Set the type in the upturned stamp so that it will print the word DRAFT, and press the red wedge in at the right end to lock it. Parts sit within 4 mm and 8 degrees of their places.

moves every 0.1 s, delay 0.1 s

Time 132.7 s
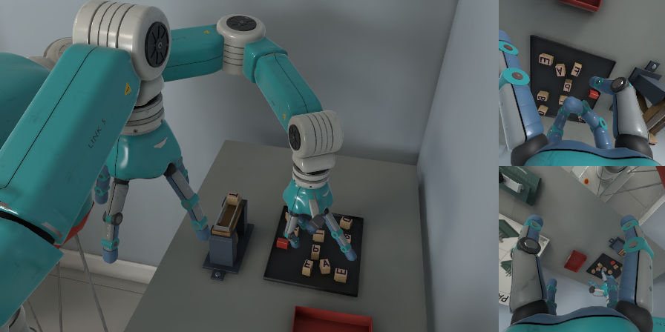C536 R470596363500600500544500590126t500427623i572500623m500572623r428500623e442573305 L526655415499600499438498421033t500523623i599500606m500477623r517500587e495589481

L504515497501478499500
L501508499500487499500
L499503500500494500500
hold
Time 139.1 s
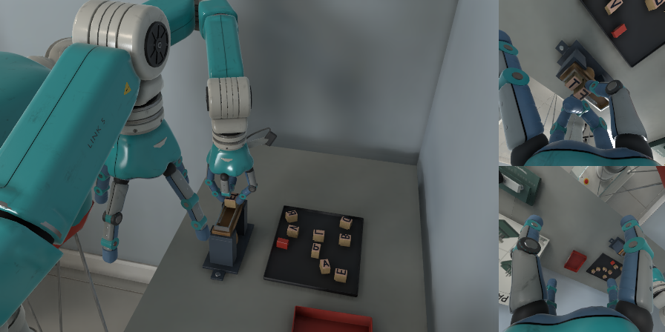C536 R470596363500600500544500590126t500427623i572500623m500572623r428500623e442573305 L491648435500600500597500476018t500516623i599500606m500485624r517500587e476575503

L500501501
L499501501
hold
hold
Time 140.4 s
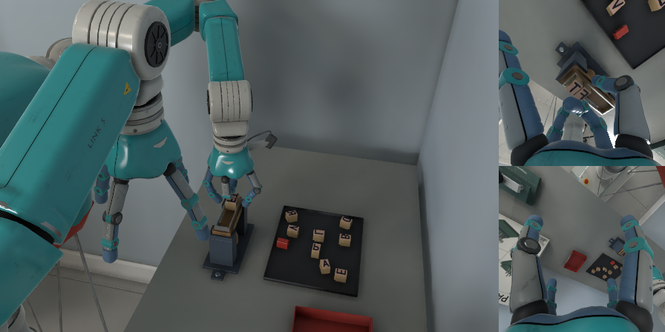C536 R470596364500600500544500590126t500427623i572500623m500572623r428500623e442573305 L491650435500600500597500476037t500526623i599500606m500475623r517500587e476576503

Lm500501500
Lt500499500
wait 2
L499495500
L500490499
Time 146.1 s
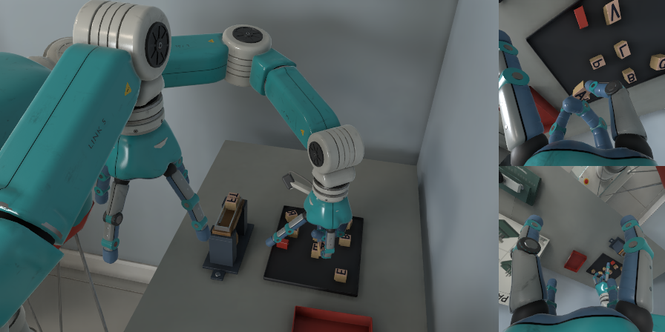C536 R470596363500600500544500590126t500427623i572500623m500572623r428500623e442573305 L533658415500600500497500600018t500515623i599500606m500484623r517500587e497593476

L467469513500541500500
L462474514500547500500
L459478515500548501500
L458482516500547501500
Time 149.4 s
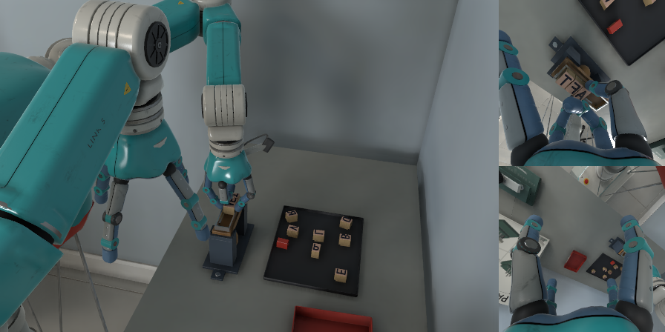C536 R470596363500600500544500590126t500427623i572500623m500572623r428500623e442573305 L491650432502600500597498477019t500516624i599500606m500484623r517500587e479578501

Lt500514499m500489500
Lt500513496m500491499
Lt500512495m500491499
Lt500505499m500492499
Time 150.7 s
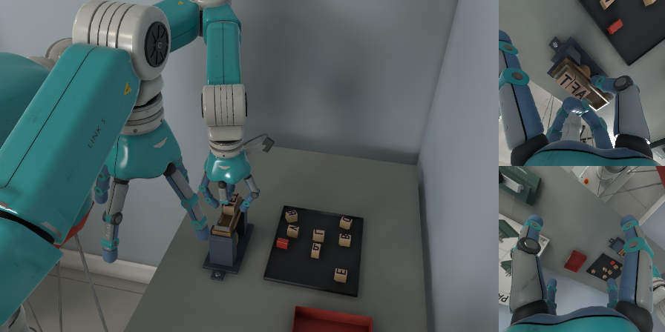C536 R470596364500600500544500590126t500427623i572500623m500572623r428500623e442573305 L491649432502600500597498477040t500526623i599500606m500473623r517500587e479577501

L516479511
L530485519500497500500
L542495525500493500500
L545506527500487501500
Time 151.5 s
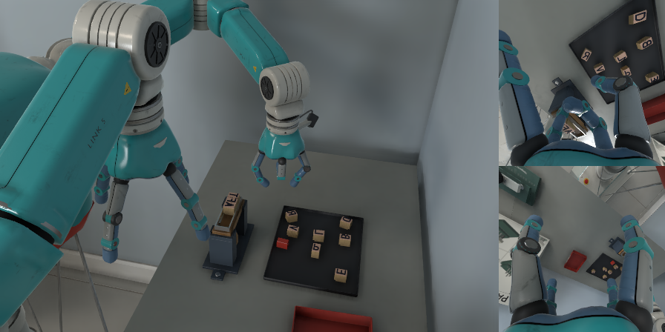C536 R470596363500600500544500590126t500427623i572500623m500572623r428500623e442573305 L517648447500600500600500503040t500526623i599500606m500473623r517500587e475576504

L510526507500485500500
L504518503500489500500
L501511500500493500500
Le502498498
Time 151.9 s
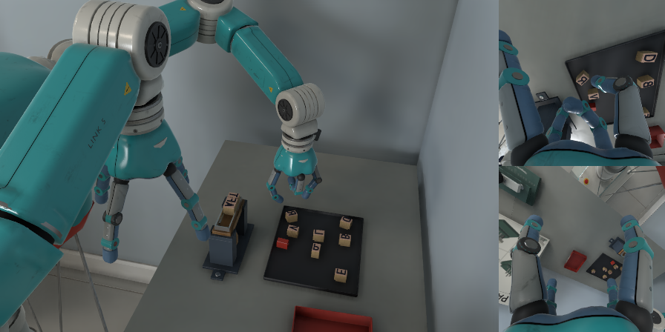C536 R470596363500600500544500590126t500427623i572500623m500572623r428500623e442573305 L523660450499600500597501526040t500526623i599500606m500473623r517500587e478581502

L499500500
hold
hold
L499501499
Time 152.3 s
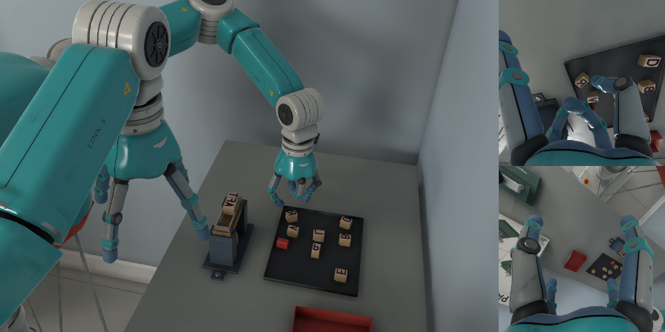C536 R470596363500600500544500590126t500427623i572500623m500572623r428500623e442573305 L523662450499600500596501528040t500526623i599500606m500473623r517500587e479581501

L498505498
L498509498
L499512499
L499512500
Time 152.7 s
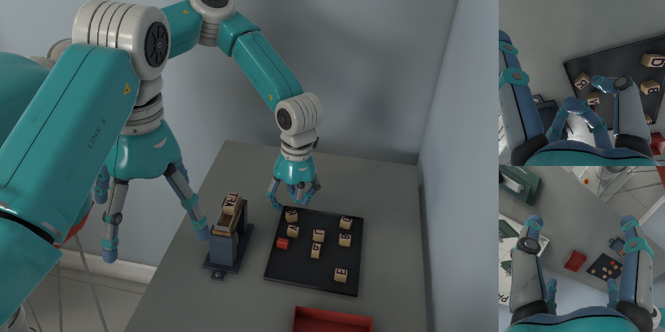C536 R470596363500600500544500590126t500427623i572500623m500572623r428500623e442573305 L523665450499600500596501528040t500526623i599500606m500473623r517500587e480582501

L499511500
L499507500500500499500
L499504501
hold
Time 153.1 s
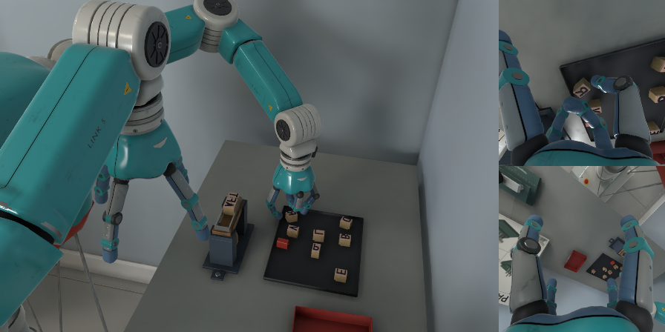C536 R470596363500600500544500590126t500427623i572500623m500572623r428500623e442573305 L523670449500600500596500528040t500526623i599500606m500473623r517500587e481585500

hold
hold
Lt500488500m500510501
L499498500
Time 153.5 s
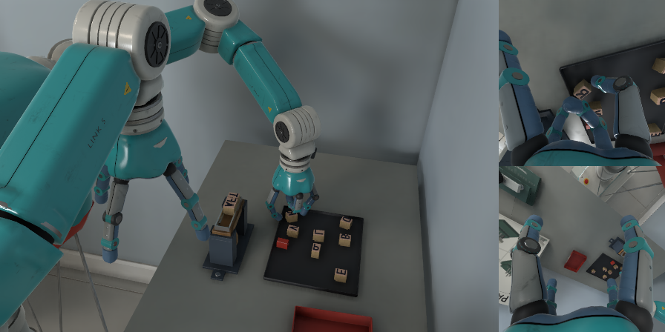C536 R470596363500600500544500590126t500427623i572500623m500572623r428500623e442573305 L522671450500600500596500528039t500526623i599500606m500474623r517500587e481585500

Lt500491500m500510500
hold
Lt500499500m500504499
Lt500498500m500506499
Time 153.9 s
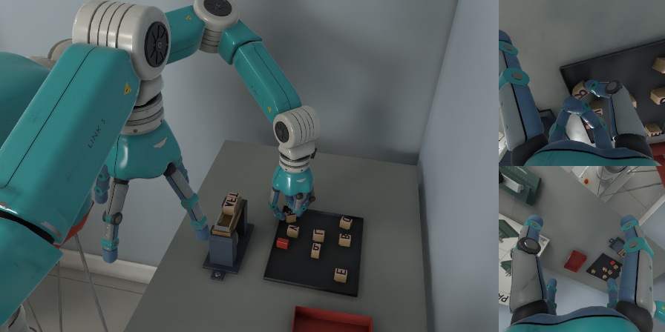C536 R470596363500600500544500590126t500427623i572500623m500572623r428500623e442573305 L522671450500600500596500528020t500516623i599500606m500483624r517500587e481585500

Lt500497500m500508498
Lt500496499m500509497
Lt500495499m500509496
Lt500494497m500509495
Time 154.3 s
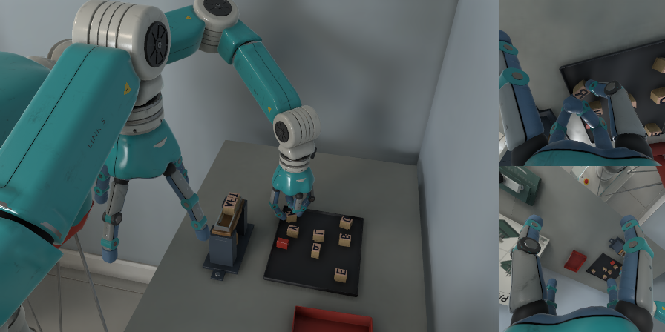C536 R470596363500600500544500590126t500427623i572500623m500572623r428500623e442573305 L522670450500600500596500528018t500516624i599500606m500485624r517500587e481585500

Lt500493496m500509494
hold
L499497500
L499493500
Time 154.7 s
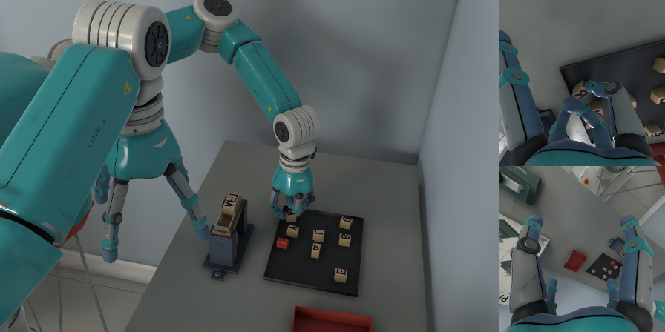C536 R470596363500600500544500590126t500427623i572500623m500572623r428500623e442573305 L522671450500600500596500528018t500515623i599500606m500484623r517500587e481585500

L500486500
L498476499
L495466496500501500500
L486457489500503500500
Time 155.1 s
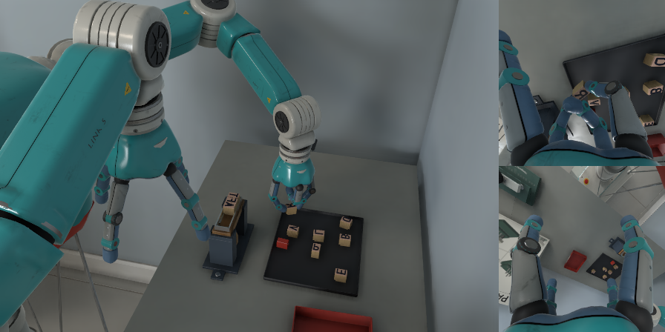C536 R470596364500600500544500590126t500427623i572500623m500572623r428500623e442573305 L522663449500600500596500528018t500515623i599500606m500484623r517500587e480583501

L475453482500506500500
L465457477500513500500
L458465473500518500500
L455476472500520499500
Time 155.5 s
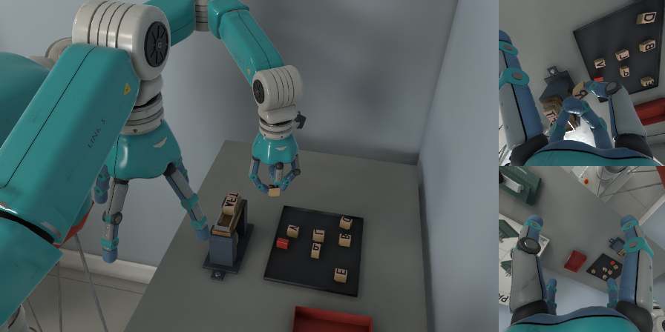C536 R470596363500600500544500590126t500427623i572500623m500572623r428500623e442573305 L510645441501600500599499514018t500515623i599500606m500484623r517500587e476575503

L455486473500520499500
L462495477499517500500
L472501482499514500500
L484505489500510500500
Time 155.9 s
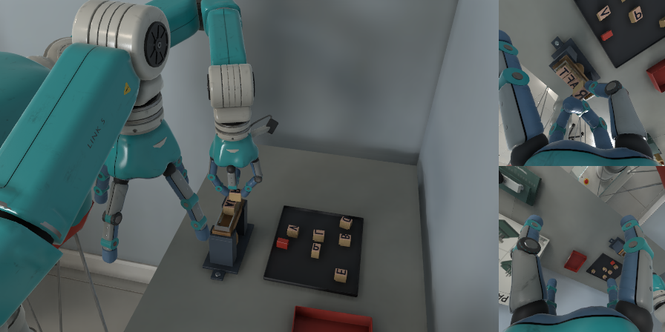C536 R470596363500600500544500590126t500427623i572500623m500572623r428500623e442573305 L492641430502600499599498486018t500515623i599500606m500484623r517500587e478574501

L492506495500506500500
L497504499500503501500
hold
L499499500
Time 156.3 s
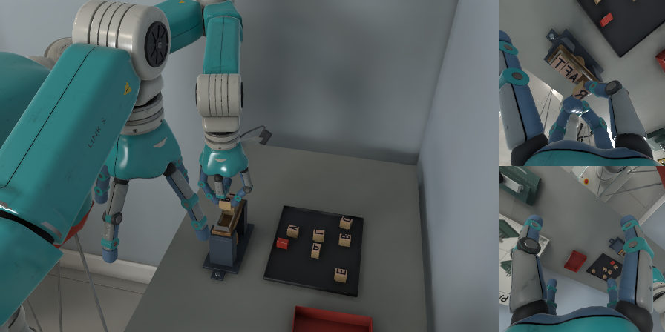C536 R470596364500600500544500590126t500427623i572500623m500572623r428500623e442573305 L489643427502600499598498478018t500515623i599500606m500484623r517500587e481577499

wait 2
L500500501499500499500
L500502501499501498500
L500504501
L500504500500500499500
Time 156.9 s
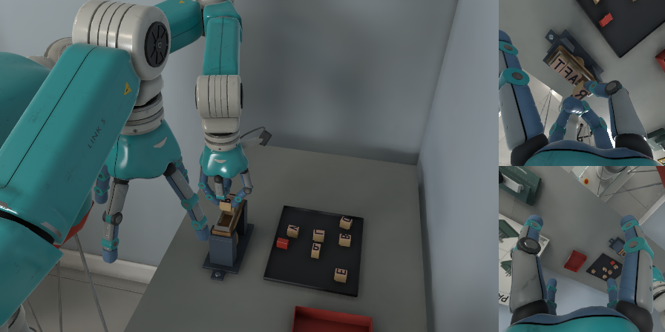C536 R470596363500600500544500590126t500427623i572500623m500572623r428500623e442573305 L489644428503600498597497478018t500515623i599500606m500484623r517500587e480577499

L499504500
L499504500
L500503500
L500502500
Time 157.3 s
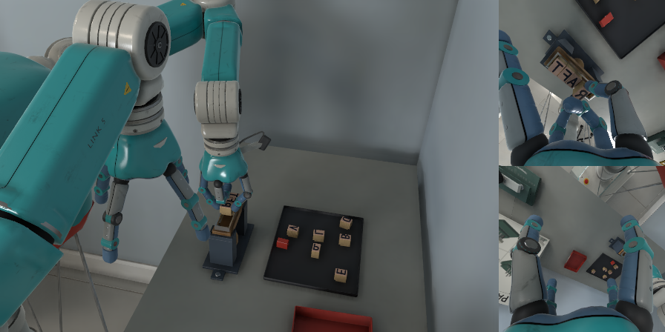C536 R470596363500600500544500590126t500427623i572500623m500572623r428500623e442573305 L489647427504600498597496477018t500515623i599500606m500484623r517500587e481578499

L500502500
L500503501
L500503501
L500502501
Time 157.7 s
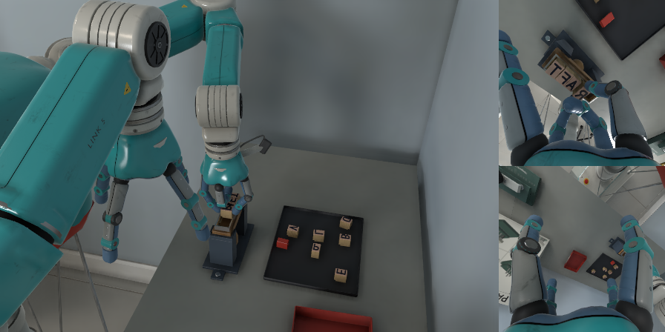C536 R470596363500600500544500590126t500427623i572500623m500572623r428500623e442573305 L490648427504600498597496478018t500515623i599500606m500484623r517500587e481579499

L500500501
L500499501
hold
hold
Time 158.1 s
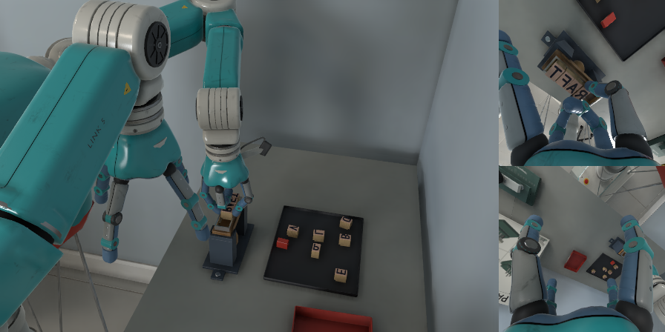C536 R470596363500600500544500590126t500427623i572500623m500572623r428500623e442573305 L490650428504600498597496478018t500515623i599500606m500484623r517500587e481580499

Lt500514500m500490500
Lt500516498m500491499
Lt500514497m500491498
Lt500507500m500491500
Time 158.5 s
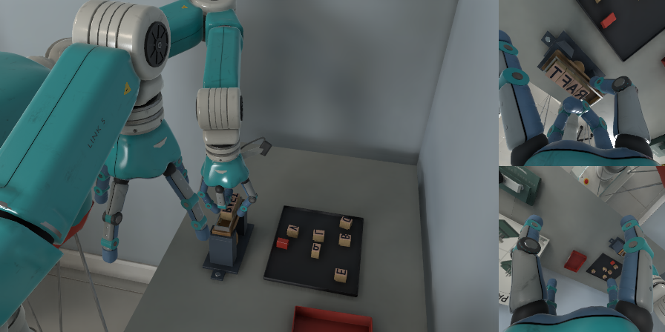C536 R470596363500600500544500590126t500427623i572500623m500572623r428500623e442573305 L490650428504600498597496478036t500527622i599500606m500478622r517500587e481580499

Lt500499502m500496501
Lt500497502m500498502
Lt500496501
Lm500501501
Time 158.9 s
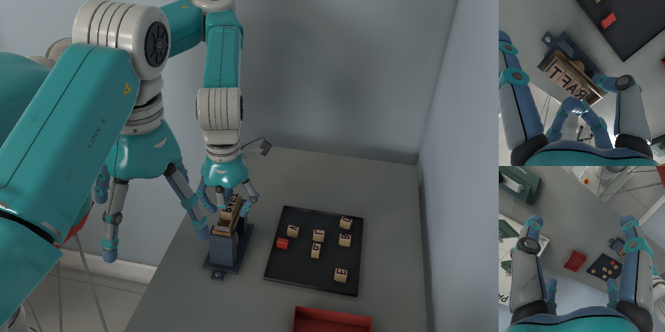C536 R470596363500600500544500590126t500427623i572500623m500572623r428500623e442573305 L490650428504600498597496478042t500528623i599500606m500472623r517500587e481580499

hold
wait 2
L500493500
L502487501
L512484504
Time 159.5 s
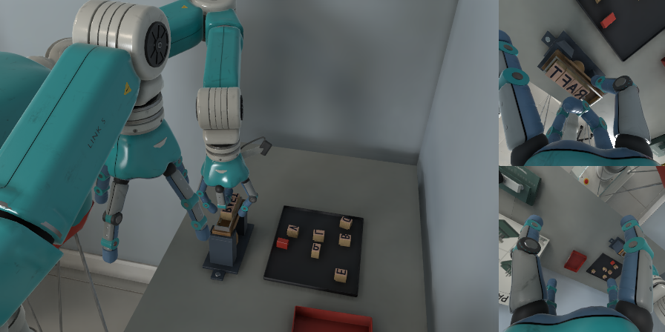C536 R470596364500600500544500590126t500427623i572500623m500572623r428500623e442573305 L490649428504600498597496478040t500527623i599500606m500473623r517500587e481579499

L526485509
L542490513500501500500e497491500
L554495515500503500500e502498497
L558500516501506501500e507507495
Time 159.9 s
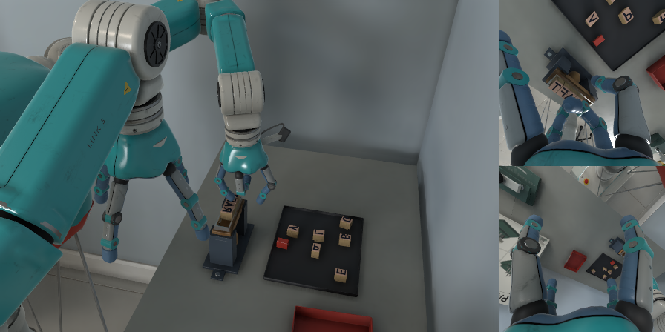C536 R470596364500600500544500590126t500427623i572500623m500572623r428500623e442573305 L501643431504600498597496477040t500527623i599500606m500473623r517500587e479576500

L558505517501508501500e511510491
L558509516501509500500
L557513515501509500500
L553519515501509500500
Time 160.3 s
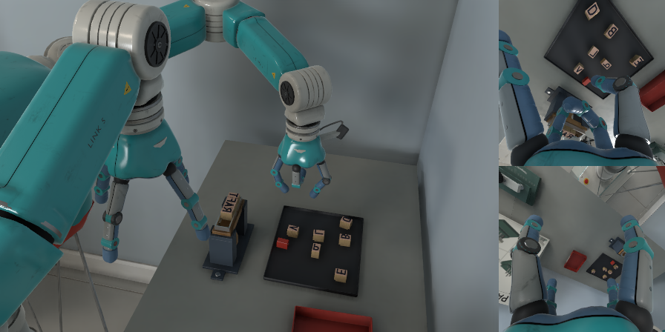C536 R470596364500600500544500590126t500427623i572500623m500572623r428500623e442573305 L527646438502600499594498467040t500527623i599500606m500473623r517500587e484580496

L547523514500509500500
L534524510500508500500
L522523506501506500500
L511518504501504499500
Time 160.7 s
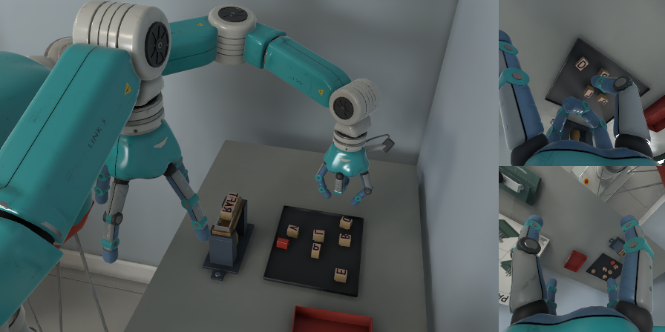C536 R470596363500600500544500590126t500427623i572500623m500572623r428500623e442573305 L548656444500600499589500455040t500527623i599500606m500473623r517500587e491588488

L504511502500503499500
L501504500
hold
L499498500
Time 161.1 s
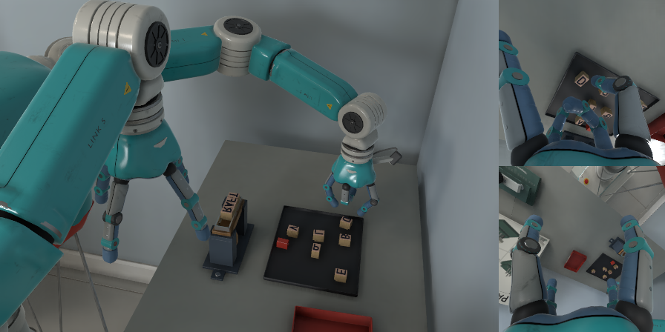C536 R470596364500600500544500590126t500427623i572500623m500572623r428500623e442573305 L551662445500600500587500451040t500527623i599500606m500473623r517500587e492592485

hold
hold
L499501501
L500506501
